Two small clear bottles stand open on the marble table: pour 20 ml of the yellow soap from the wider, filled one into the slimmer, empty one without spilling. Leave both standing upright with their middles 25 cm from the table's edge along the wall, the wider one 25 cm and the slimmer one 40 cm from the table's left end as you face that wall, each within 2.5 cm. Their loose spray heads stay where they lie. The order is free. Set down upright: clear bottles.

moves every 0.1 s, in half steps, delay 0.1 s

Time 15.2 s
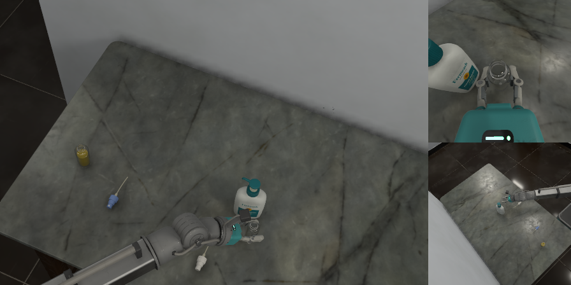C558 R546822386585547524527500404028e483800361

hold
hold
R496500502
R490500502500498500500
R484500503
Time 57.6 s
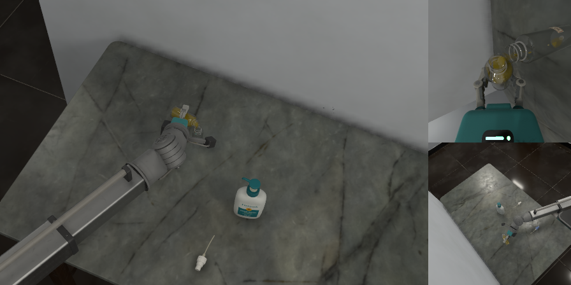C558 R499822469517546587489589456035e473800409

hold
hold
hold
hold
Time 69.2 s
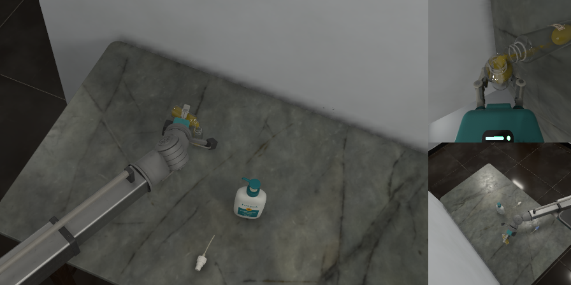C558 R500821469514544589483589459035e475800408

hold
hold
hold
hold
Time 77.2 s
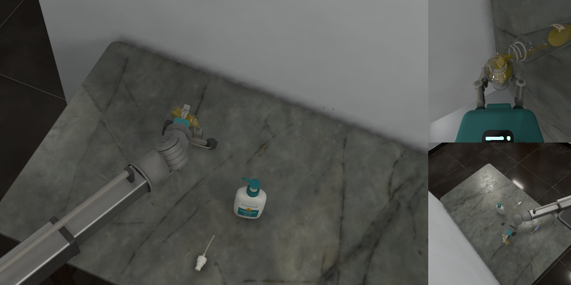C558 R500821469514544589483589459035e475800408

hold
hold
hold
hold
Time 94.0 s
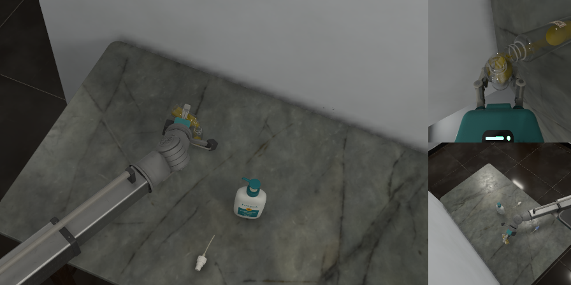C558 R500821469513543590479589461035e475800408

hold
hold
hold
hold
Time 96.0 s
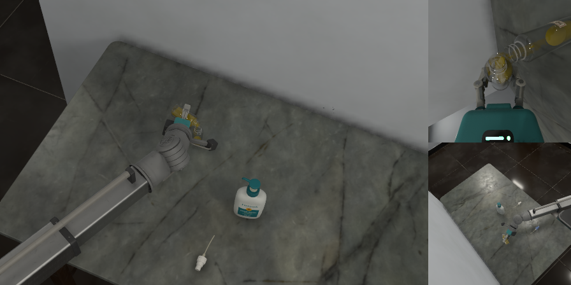C558 R500821469513543590479589461035e475800408

hold
hold
hold
hold
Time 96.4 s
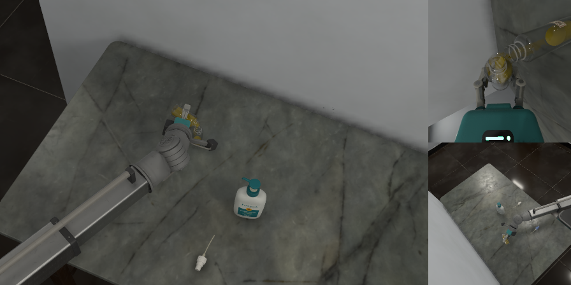C558 R500821469513543590479589461035e475800408

hold
hold
hold
hold
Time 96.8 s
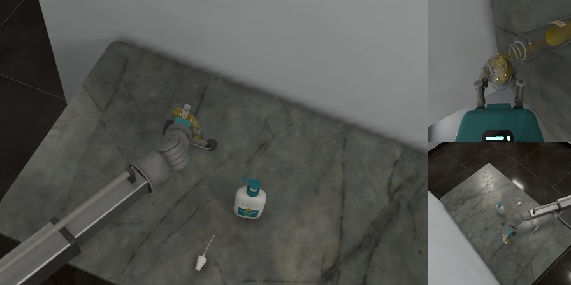C558 R500821469513543590479589461035e475800408

hold
hold
hold
hold
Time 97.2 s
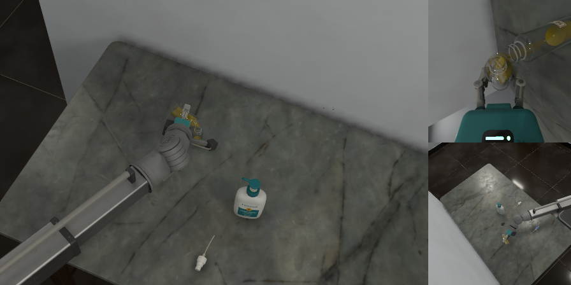C558 R500821469513543590479589461035e475800408

hold
hold
hold
hold
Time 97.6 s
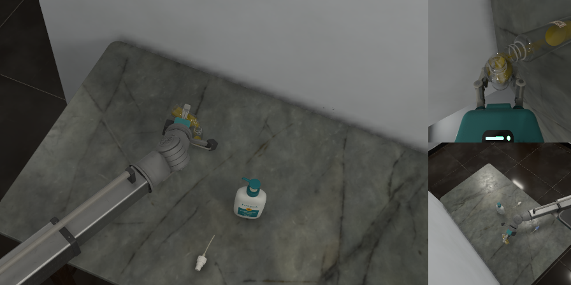C558 R500821469513543590479589461035e475800408

hold
hold
hold
hold
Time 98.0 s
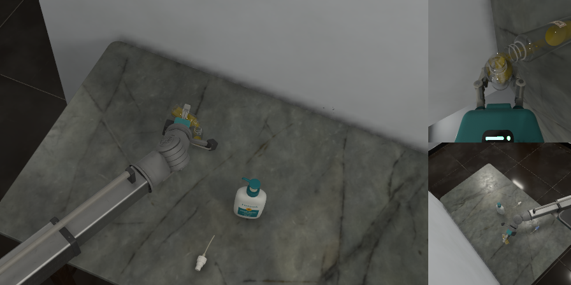C558 R500821469513543590479589461035e475800408

hold
hold
hold
hold
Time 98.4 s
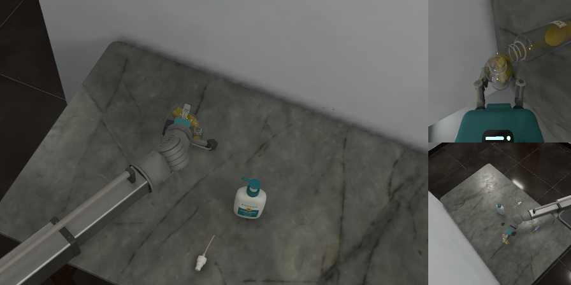C558 R500821469513543590479589461035e475800408

hold
hold
hold
hold
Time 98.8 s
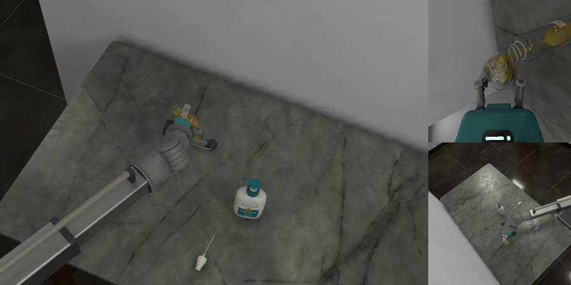C558 R500821469513543590479589461035e475800408

hold
hold
hold
hold
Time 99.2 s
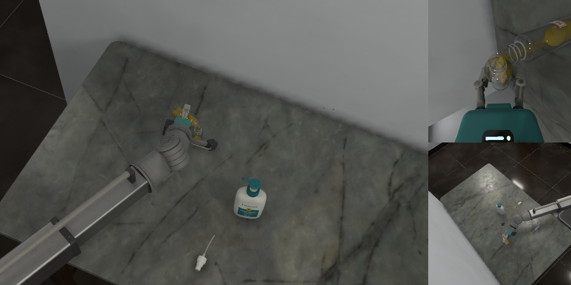C558 R500821469513543590479589461035e475800408

hold
hold
hold
hold
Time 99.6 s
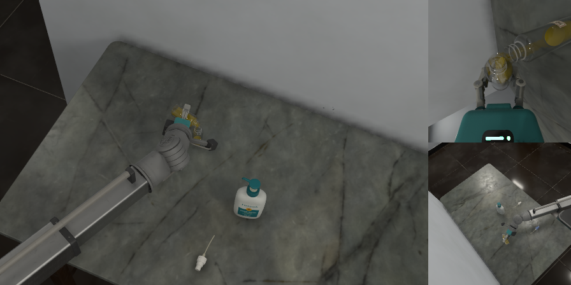C558 R500821469513543590479589461035e475800408

hold
hold
hold
hold
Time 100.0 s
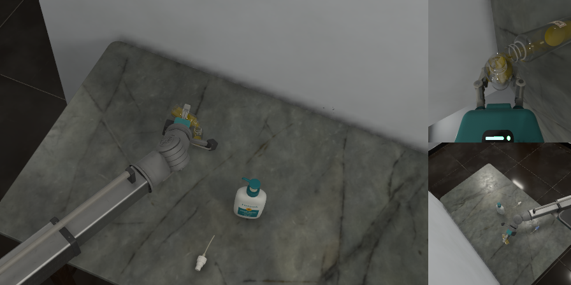C558 R500821469513543590479589461035e475800408

hold
hold
hold
hold
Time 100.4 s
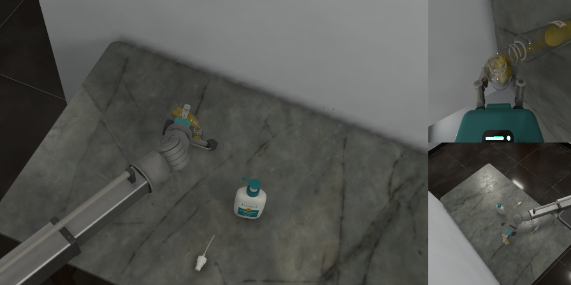C558 R500821469513543590479589461035e475800408

hold
hold
hold
hold
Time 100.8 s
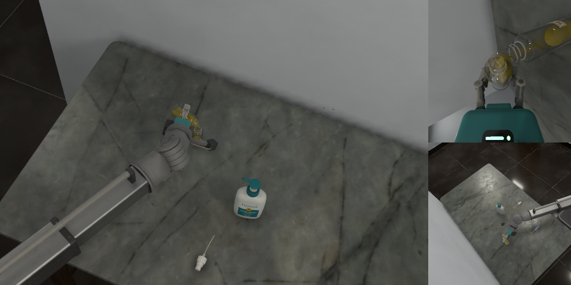C558 R500821469513543590479589461035e475800408

hold
hold
hold
hold
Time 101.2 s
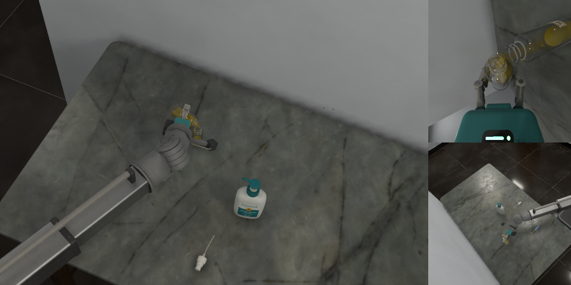C558 R500821469513543590479589461035e475800408

hold
hold
hold
hold
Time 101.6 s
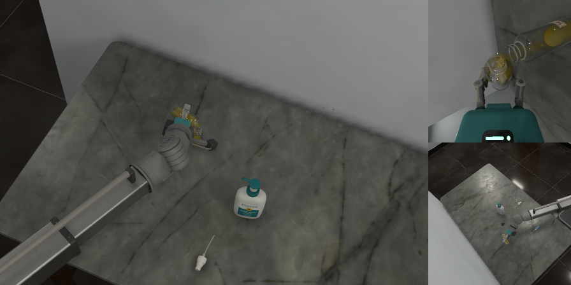C558 R500821469513543590479589461035e475800408

hold
hold
hold
hold
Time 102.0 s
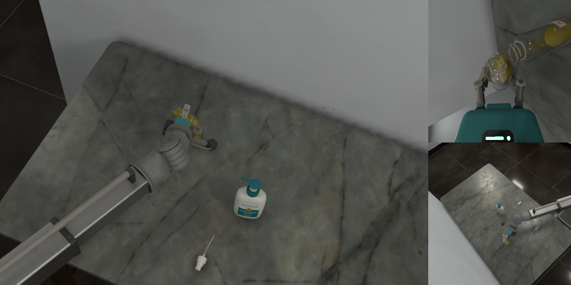C558 R500821469513543590479589461035e475800408

hold
hold
hold
hold
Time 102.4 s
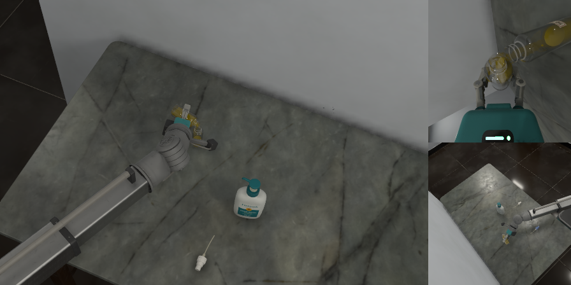C558 R500821469513543590479589461035e475800408

hold
hold
hold
hold
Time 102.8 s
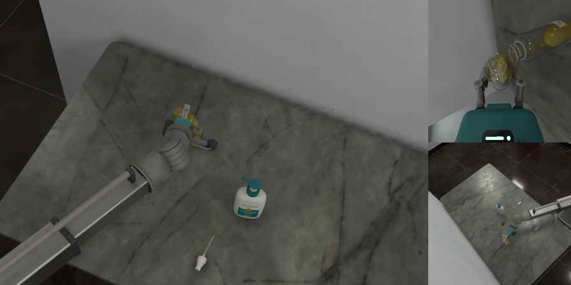C558 R500821469513543590479589461035e475800408

hold
hold
hold
hold
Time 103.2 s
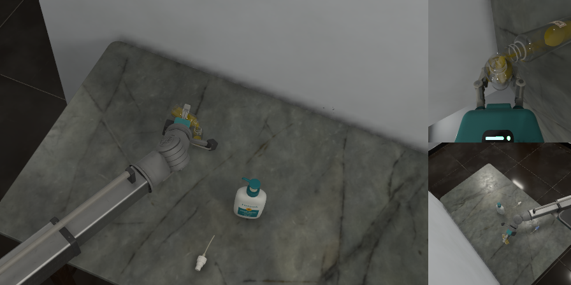C558 R500821469513543590479589461035e475800408

hold
hold
hold
hold
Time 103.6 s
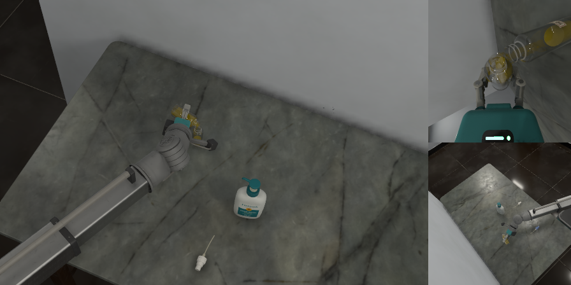C558 R500821469513543590479589461035e475800408

hold
hold
hold
hold
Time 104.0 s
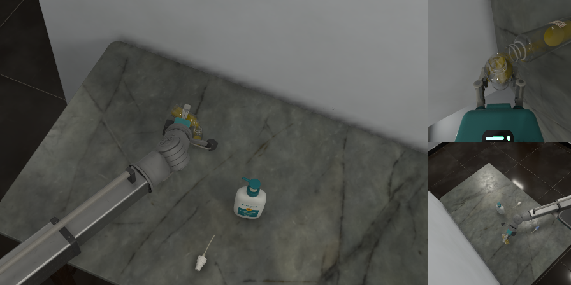C558 R500821469513543590479589461035e475800408

hold
hold
hold
hold
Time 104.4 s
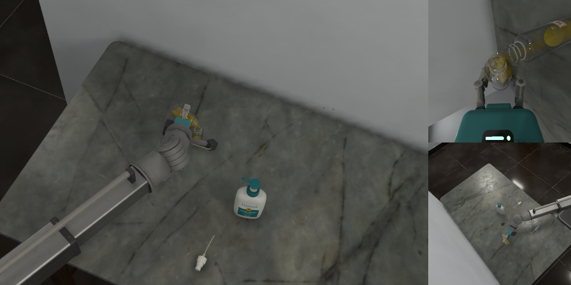C558 R500821469513543590479589461035e475800408

hold
hold
hold
hold
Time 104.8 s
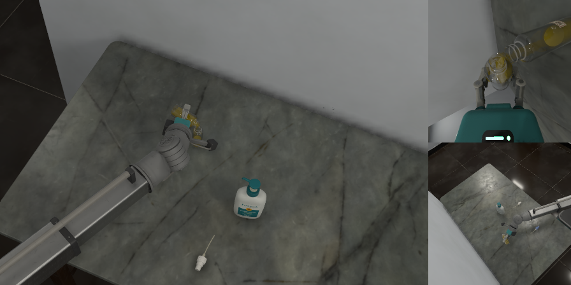C558 R500821469513543590479589461035e475800408

hold
hold
hold
hold
